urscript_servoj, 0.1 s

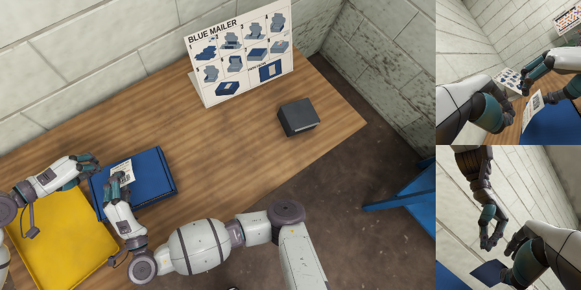R joints 64 23 -79 116 -60 -90 72, 674 46 182, 89 -22 -39, 41 7 91, 29, tips 22 34 153, 30 83 155, 6 83 154. L joints 73 49 -50 100 105 -45 -44, 746 106 188, 17 -44 -88, -32 82 -47, 0, tips 21 -55 151, 32 -65 154, 6 -61 153. Torso joints 467. Base. Camera 406 -161 978, 30 -13 -94, -41 -91 0
servoj([1.1140, 0.4090, -1.3766, 2.0318, -1.0509, -1.5752, 1.2555]) # right
rq_move(193) # right
set_thumb([0.022, 0.034, 0.153]) # right
set_index([0.030, 0.083, 0.155]) # right
set_middle([0.006, 0.083, 0.154]) # right
servoj([1.2816, 0.8627, -0.8787, 1.7392, 1.8412, -0.7846, -0.7691]) # left
rq_move(255) # left
set_thumb([0.021, -0.055, 0.151]) # left
set_index([0.032, -0.065, 0.154]) # left
set_middle([0.006, -0.061, 0.153]) # left
set_torso([0.467])
set_base([0.000, 0.000, 0.0000])

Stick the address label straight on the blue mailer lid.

servoj([1.1049, 0.3929, -1.3699, 2.0183, -1.0640, -1.5970, 1.2580]) # right
rq_move(192) # right
set_thumb([0.021, 0.034, 0.153]) # right
set_middle([0.006, 0.083, 0.155]) # right
servoj([1.2812, 0.8629, -0.8782, 1.7388, 1.8421, -0.7848, -0.7701]) # left
rq_move(254) # left
set_thumb([0.024, -0.075, 0.143]) # left
set_index([0.029, -0.050, 0.148]) # left
set_middle([0.007, -0.056, 0.151]) # left
set_base([0.000, 0.000, -0.0001])
